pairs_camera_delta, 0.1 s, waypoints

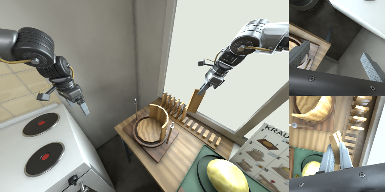R 308 -21 531, -24 70 68, 41 -56 72, 12. L -325 59 476, 0 79 62, -87 -31 39, 110. Base. Camera 683, 0 -79 -62

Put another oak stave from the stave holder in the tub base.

R: position x=-8 y=-15 z=+3 rotation rx=+0.4 ry=-7.0 rz=-5.6 grip=-12 | L: position x=-1 y=+0 z=+0 rotation rx=-0.2 ry=+0.6 rz=+0.0 | base forward=+0 left=+0 turn_left=+0.0
